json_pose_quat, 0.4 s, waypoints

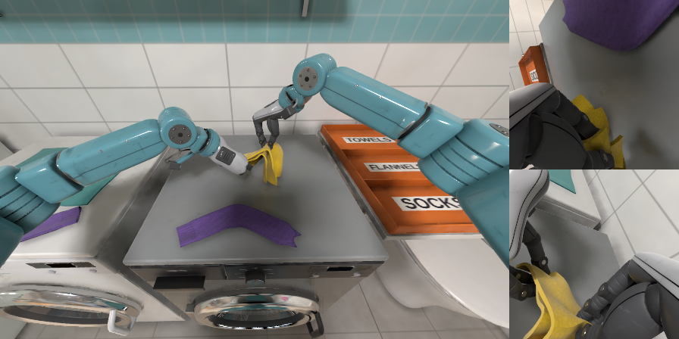R 645 -31 127, 0 0 -100, 67 75 0, 4, tips 12 30 125, 21 47 125, 4 51 127. L 614 43 71, 73 -15 -66, 43 86 28, 1, tips 15 -35 125, 21 -49 125, 6 -51 126. Base. Head 0 40. Camera 208 0 396, 76 0 -65, 0 -100 0
{"right": {"position": [0.645, -0.031, 0.127], "rotation": [0.000, -0.356, -0.934, -0.001], "gripper": 0.004, "thumb": [0.012, 0.030, 0.125], "index": [0.021, 0.047, 0.125], "middle": [0.004, 0.051, 0.127]}, "left": {"position": [0.614, 0.043, 0.071], "rotation": [0.410, 0.261, 0.873, 0.035], "gripper": 0.001, "thumb": [0.015, -0.035, 0.125], "index": [0.021, -0.049, 0.125], "middle": [0.006, -0.051, 0.126]}, "base": [0.000, 0.000, 0.000], "head": [0.000, 0.701]}

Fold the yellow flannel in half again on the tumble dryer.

{"right": {"position": [0.653, 0.007, 0.108], "rotation": [0.000, -0.300, -0.954, 0.002], "gripper": 0.000, "thumb": [0.018, 0.068, 0.108], "index": [0.018, 0.025, 0.112], "middle": [0.005, 0.036, 0.118]}, "left": {"position": [0.628, 0.095, 0.077], "rotation": [0.396, 0.379, 0.831, 0.093], "gripper": 0.000, "thumb": [0.019, -0.069, 0.108], "index": [0.019, -0.027, 0.114], "middle": [0.005, -0.037, 0.118]}, "head": [0.002, 0.701]}
